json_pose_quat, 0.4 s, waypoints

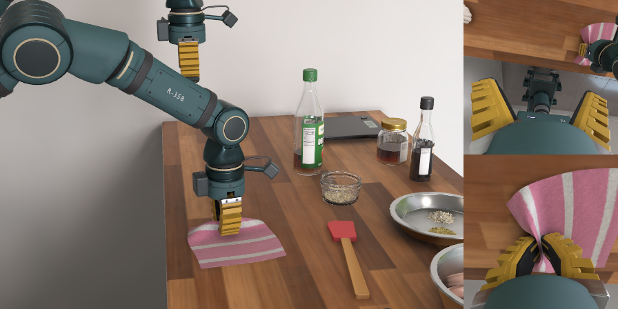R 652 -73 19, 0 1 -100, 18 -98 -1, 4. L 604 99 261, 0 0 -100, 0 -100 0, 87. Camera 557 -1067 529, 10 93 -35, 99 -12 -2
{"right": {"position": [0.652, -0.073, 0.019], "rotation": [0.006, -0.996, -0.093, 0.001], "gripper": 0.004}, "left": {"position": [0.604, 0.099, 0.261], "rotation": [0.000, 1.000, 0.000, 0.000], "gripper": 0.087}}

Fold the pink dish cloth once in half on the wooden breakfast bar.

{"right": {"position": [0.654, -0.084, 0.042], "rotation": [0.099, -0.991, -0.092, 0.011], "gripper": 0.006}, "left": {"position": [0.603, 0.099, 0.261]}}
